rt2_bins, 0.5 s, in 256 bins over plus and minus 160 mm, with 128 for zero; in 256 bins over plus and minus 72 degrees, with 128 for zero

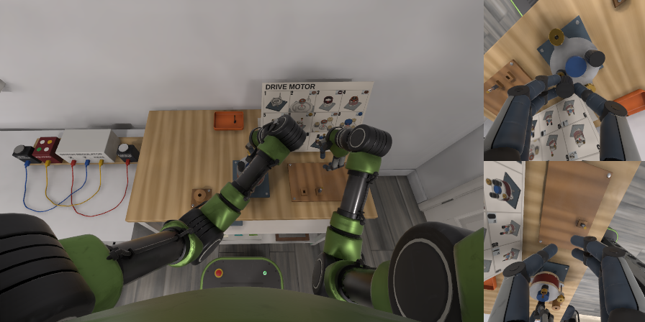R 478 -295 1042, 0 0 -100, -94 -35 0, 20, tips 0 -19 145, 12 18 146, -12 18 147. L 487 -65 1031, 0 0 -100, 62 78 0, 18, tips 0 21 145, 12 -14 147, -12 -14 147. Base. Head 0 62. Camera 98 -3 1755, 47 0 -88, 0 -100 0

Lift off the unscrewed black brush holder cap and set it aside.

0 129 173 127 128 128 156 214 128 128 128 128 128 128 128 128 128 128 190 131 128 128 100 249 128 128 128 128 128 128 128 128 128 128 128 128 128 128
